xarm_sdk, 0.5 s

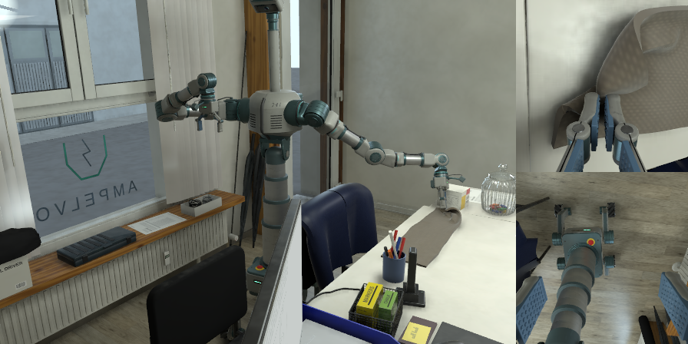R 361 -130 1174, 0 0 -100, 0 -100 0, 96. L -192 783 775, 43 20 -88, 90 -11 42, 4. Base. Camera 1949 1032 1539, -83 -48 -27, -49 87 -4
right.set_servo_cartesian([360.6, -129.8, 1173.9, 180.0, 0.0, 0.0])
right.set_gripper_position(850)
left.set_servo_cartesian([-191.9, 783.5, 775.2, 154.7, -13.3, 89.4])
left.set_gripper_position(36)
base.move(0.0, 0.0, 0.0)

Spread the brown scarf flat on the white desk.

right.set_servo_cartesian([360.4, -129.6, 1174.0, 180.0, 0.0, 0.0])
left.set_servo_cartesian([-194.7, 792.9, 777.5, 155.6, -13.7, 91.8])
left.set_gripper_position(62)
base.move(0.0, 0.2, 0.0)
